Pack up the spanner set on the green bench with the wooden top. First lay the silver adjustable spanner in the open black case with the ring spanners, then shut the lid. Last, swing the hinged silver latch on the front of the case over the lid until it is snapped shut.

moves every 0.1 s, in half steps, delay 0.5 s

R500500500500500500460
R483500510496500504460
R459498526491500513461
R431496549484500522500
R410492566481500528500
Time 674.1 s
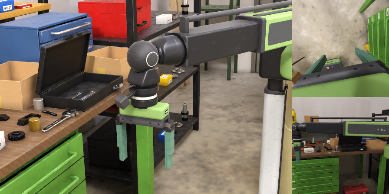C519 R497627503500600500409500541110e516560519

R399486577481500530500
R398484583483500532500
R400482587487500530500
R403482591491500525500
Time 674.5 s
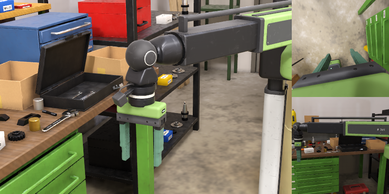C519 R493627506496600497409497541067e516560521

R407484594492500521500
R412486598493500515500
R416488601493500511500
R420492603493500507500
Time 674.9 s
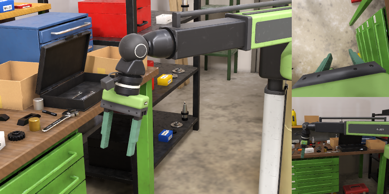C519 R476625519479597487410486542064e512560539

R422494603492500503500
R426494604490498501500
R431494606490498499500
R435494609488498499500
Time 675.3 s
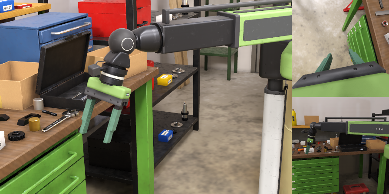C519 R461623536468593482412478542064e506560556

R437494609488498497500
R439494611485498495500
R443494612485496495500
R448494614487496495500
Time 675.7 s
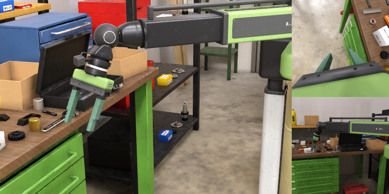C519 R448622554467591477412479543064e495560574

R452494618487496493500
R454494617489498493500
R456494619489498493500
R460494621491498493500
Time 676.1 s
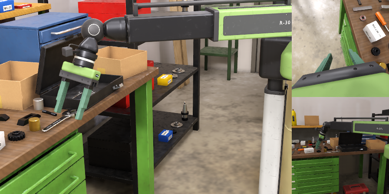C519 R436621575470590468411485543064e481560600

R462494623493498495500
R465496624495498494500
R469496626
R471498626498500500500
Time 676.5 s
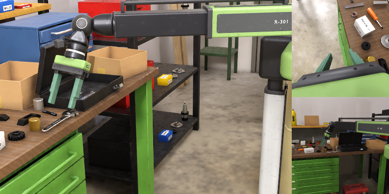C519 R429620593473588461410491542064e473561617

R476498613
R481500592
R488500562
R495500533502500502500
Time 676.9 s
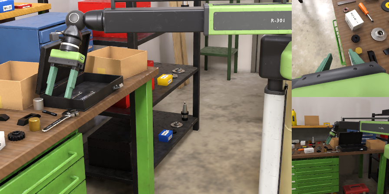C519 R423619614477587457409496541064e464560638

hold
R500500502
hold
hold
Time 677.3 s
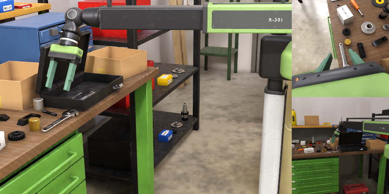C519 R419619633477587456409496541064e460560656

R500504498
R500516498e500516500
R500532500e500532500
R500550500e498546498
R500564500e495554494
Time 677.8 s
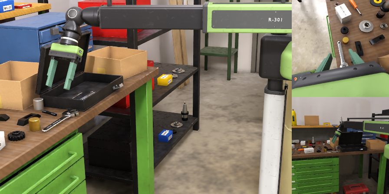C519 R419619636476587457409495541064e460560660

R500570500e495556492
R500568500e495556494
R500564500e498556498
R500564500e498556498
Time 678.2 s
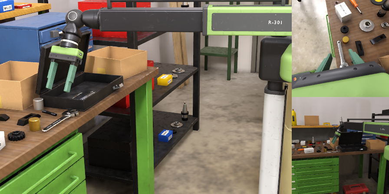C519 R419622636476587457409495541064e460563660

R500564500e498556500
R500562500e498556500
R500552498e503556506
R500536498e503542506
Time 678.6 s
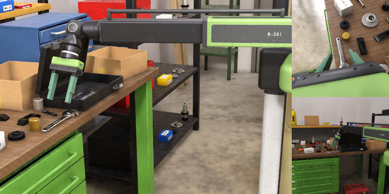C519 R419633636477588458409495541064e459572659

hold
hold
hold
R498506500504500496500
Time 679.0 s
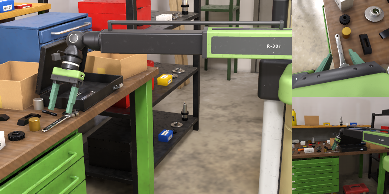C519 R419642636477588458409495541064e459582659

R498512500509500493500
R498520500515500490500
R500522498519502488500
R500520498519502488500
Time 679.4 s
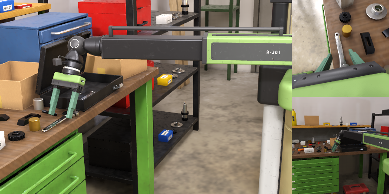C519 R419646635476587457409495541064e460587660

R500516498515500490500
hold
hold
hold
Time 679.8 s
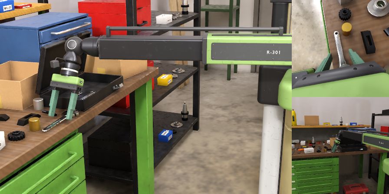C519 R419648636480590462409496540064e457587658

R500500500500500500460
R500500500500500500460
R500500500500500500460
R500500500500500500460
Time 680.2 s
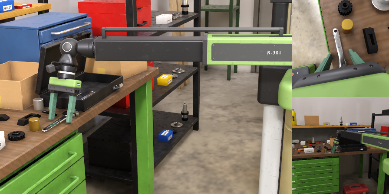C519 R419650635484594469409498541064e454587652

R500500500500500500470
hold
hold
hold
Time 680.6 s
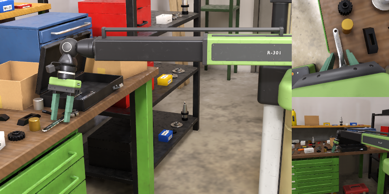C519 R419650635484594469409498540037e454587652

R500496500
R500482500e500482498
R500464500e500464500
R500444500e502452502
R500432500e505446506
R500428500e505444508
R500432500e504444504
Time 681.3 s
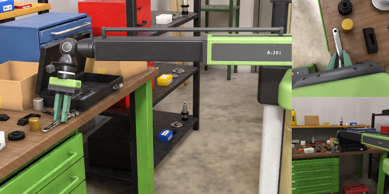C519 R419650636484594469409498540020e454587652

R500442500e500444496
R500460500e497458492
hold
hold
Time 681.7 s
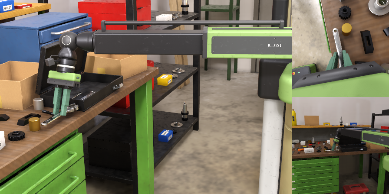C519 R419642636484593468409498540020e454578653

hold
R503500532500510500500
R507500566502520500500
R511500601500528500500
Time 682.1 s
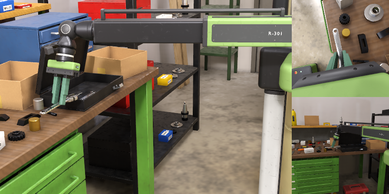C519 R419633636484594469409498541020e454571653

R513500621500532500500
R515500629500534500500
R518500633502534500500
R520500633502532500500
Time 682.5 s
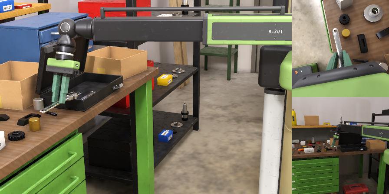C519 R419633636484594469409498542020e454570653

R520500633502530500500
R522500632500528500500
R524500632500528500500
R528500632500526500500
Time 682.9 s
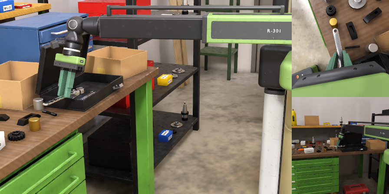C519 R421633655479594473418498557020e459570668

R528500632502524500500
R530500632502522500500
R532500631500520500500
R534498629500520500500
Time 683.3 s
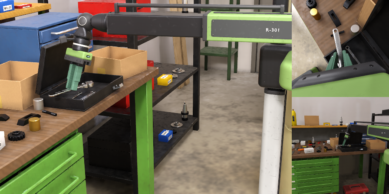C519 R425633681474594478431498573020e467570690

R535498625500518500500
R531500605502514500500
R525500582502510500500
R515500549
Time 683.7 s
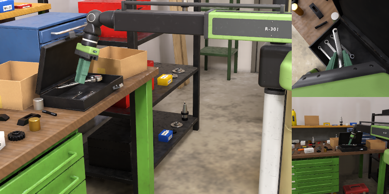C519 R429633701471594481441498581020e472570703

hold
hold
hold
hold
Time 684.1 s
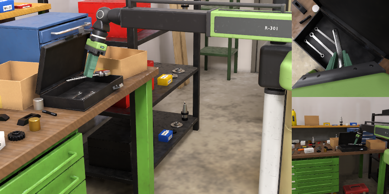C519 R435633723469594484450498587020e478570720

R500504500
R500516500e500518502
R500534500e500534502
R500552500e498548500
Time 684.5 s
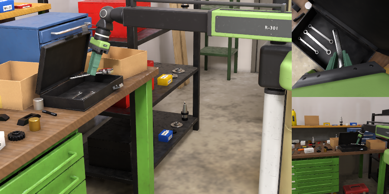C519 R437633729469594486452498588020e480570725

R500564500e494554499
R500566498e494556499
R500560498e500556500
R502546500e506552503
R502528500e504532504
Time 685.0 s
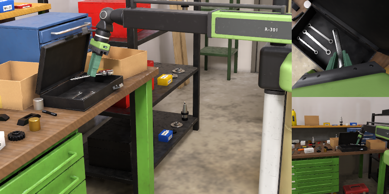C519 R437636729469594486452498588020e480574725

hold
hold
hold
R498500500500500500515
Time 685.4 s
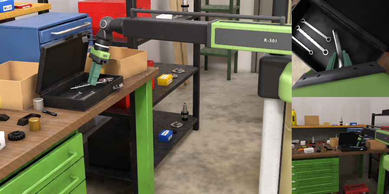C519 R437645729470594486452498588020e479582725

hold
hold
hold
hold
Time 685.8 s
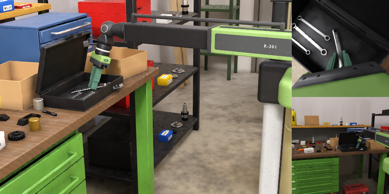C519 R438649729469594485452498588021e480586725

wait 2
R500488500e500490500
R500472500e500472500
R500454498e502456500
R502446498e502448500
R500450498e500450500
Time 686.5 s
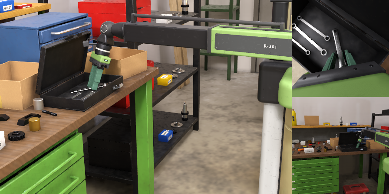C519 R437649729469594486452498588036e480586725

R500466500e500466500
hold
hold
hold
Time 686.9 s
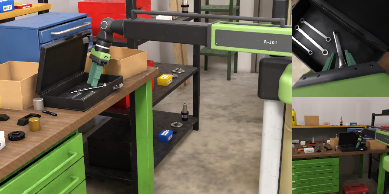C519 R437644729469594485452498588036e480582725

R505492493505494514500
R511480489511486527500
R514472484516482537500
R514466482520482538500
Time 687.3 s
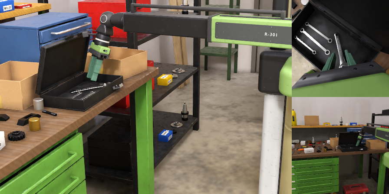C519 R437638729469594485452498588036e480575725

R510464483522484536500
R506460483526486536500
R502456484528488535500
R498454484532490535500
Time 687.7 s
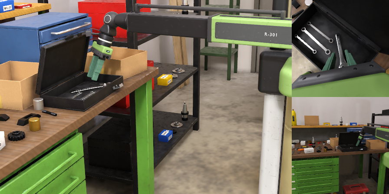C519 R438637728461591487449490585036e484576724

R496450484532492533500
R494446484533492531505
R495444486535494531500
R493442487537496530507
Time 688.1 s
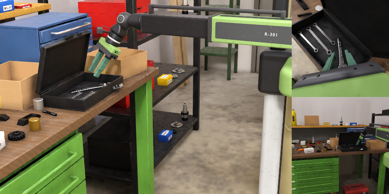C519 R440630724441581496446464576036e501576714

R492440485539498528500
R492436483539500526506
R492434483541500524500
R492432483541502524505
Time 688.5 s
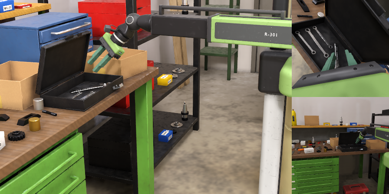C519 R439621722427568508451440563041e510575704

R490432481542502522500
R486430481542502520505
R474430479542500520500
R458434478540498518500
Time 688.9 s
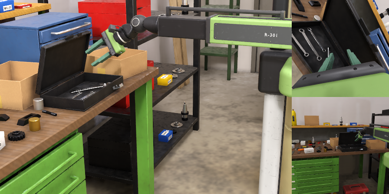C519 R438612720419555520460423549051e514576696

R434448489531498513500
R416466505521498508500
R413486517510498503500
R422502522502498498500
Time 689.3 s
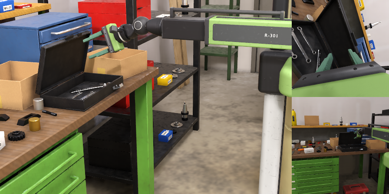C519 R436601717413538532470409528061e517576686

R442516520497500492500
R457524516495500490500
R475522511497500490500
hold
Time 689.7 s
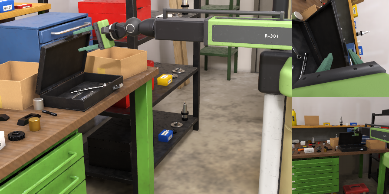C519 R425593716411526537476403511061e510576681

hold
hold
hold
R513508493498500496500
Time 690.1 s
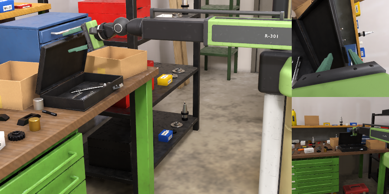C519 R415596719412530536472405512061e498576685

R529516487495500494500
R544518481495500492500
R550514479
R556510476500500496500
R560510476500500496500
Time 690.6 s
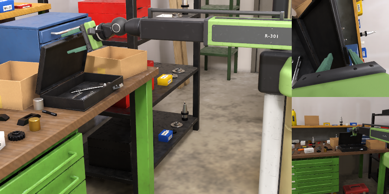C519 R415597720412532536470405512061e496576686

R558528476495500488500
R548548481492500479507
R541564484489500471500
R537572484487500467515
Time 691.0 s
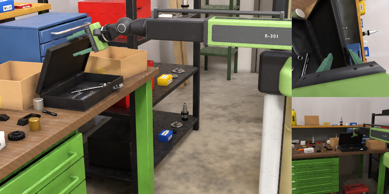C519 R423600716413536535467407514061e504576683

R535578484486500463500
R535576486486500463512
R541570484486500463500
R546564481486500465512
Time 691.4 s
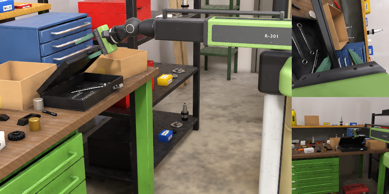C519 R432606712417545534458411517068e510576680

R543560484487500467500
R535556486487500467509
R529550489487500469500
R527540489489500475500
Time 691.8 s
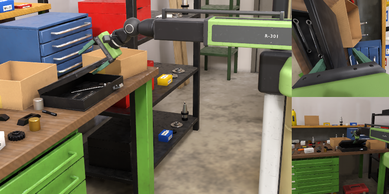C519 R438618710429564529441423524089e509576681

R531524487494500483500
R535512486497500490500
R547504487
R559500492500500500491
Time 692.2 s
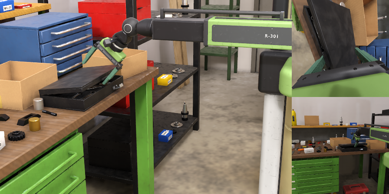C519 R444628707442578524428437530110e506576682

R577502502500500498500
R590508513497500494460
R593522526492500485460
R591532541489500475460
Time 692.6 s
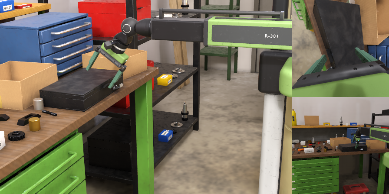C519 R450631705448583521423444532110e508576681

R580538550487500467460
R566536553488500465460
R542524538491500475460
R520512520495500486471
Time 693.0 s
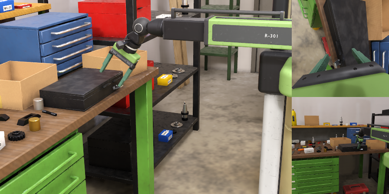C519 R465632706450584520422447532073e521576682

hold
hold
hold
R500502500
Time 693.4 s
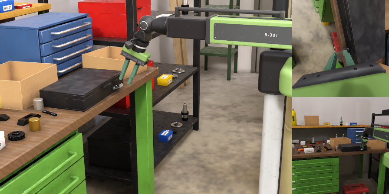C519 R477638714466593514414463535015e521576693

R500510498e498510498
R500526500e498526498
R498544500e496542498
R498552500e498552500
R500548500e498548500
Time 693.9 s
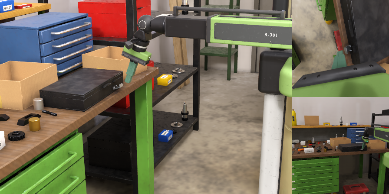C519 R478638715468594513413465536000e521576694

R500532500e500532498
hold
hold
hold
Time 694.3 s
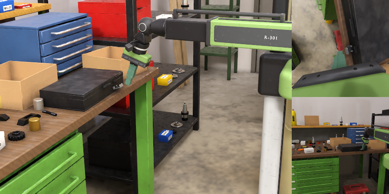C519 R478642715468594513413466536000e521579694

R492498503
R484500506
R479500506502500498500
R479500506
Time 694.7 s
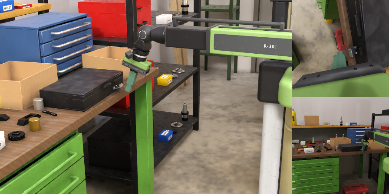C519 R478649715468594513413465536000e521586694

R483496506502500504500
R486490505503500510500
R488484505506500516500
R488478503508500521500
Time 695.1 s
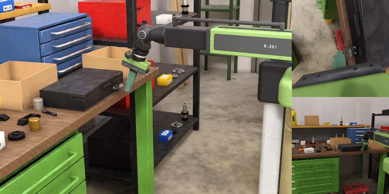C519 R476649716468594513413466536000e519586695

R486474503510500523500
R484472506510500523500
R481476506508500519500
R479478508506500516500
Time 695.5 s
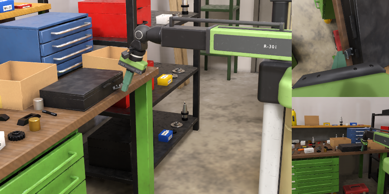C519 R473648717466593514414463535000e518586695

R481484508503500512500
R483488506503500510500
R488494505
hold
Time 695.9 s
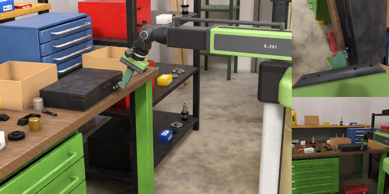C519 R471644718455587519419452533000e523586693

hold
hold
hold
R527498487
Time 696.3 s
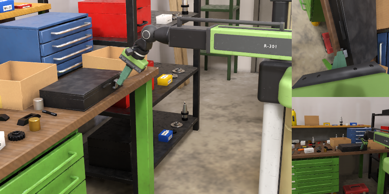C519 R468641719448583521423444531000e524586692

R556496476500500502500
R583494467
R593494464502500502540
R593496462502500502540
R593498462502500502540
